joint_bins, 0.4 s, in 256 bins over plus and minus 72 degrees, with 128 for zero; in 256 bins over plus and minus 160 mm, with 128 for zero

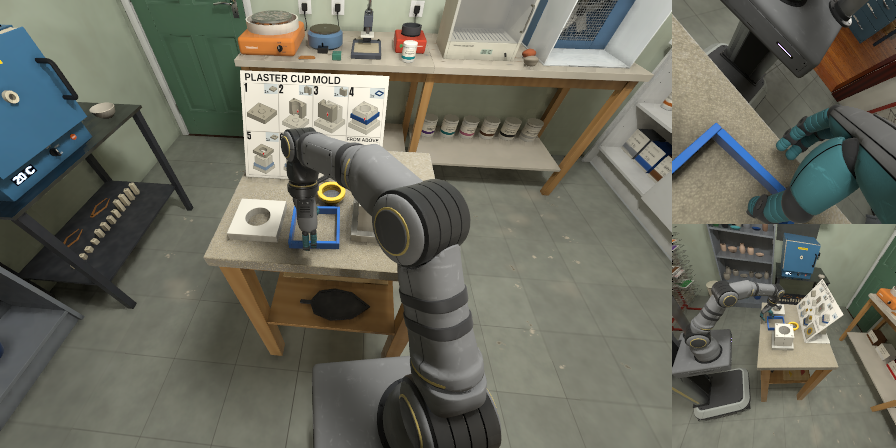R joints -9 33 19 78 1 89 -147, 442 175 58, 27 -3 -96, -96 10 -27, 49, tips 13 9 104, 18 70 106, 4 70 105. Torso joints 492. Base. Head -5 49. Camera 17 153 580, 65 -5 -76, -8 -100 0

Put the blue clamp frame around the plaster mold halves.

128 131 128 132 127 120 127 106 128 132 128 128 123 128 128 123 128 128 128 128 128 128 128
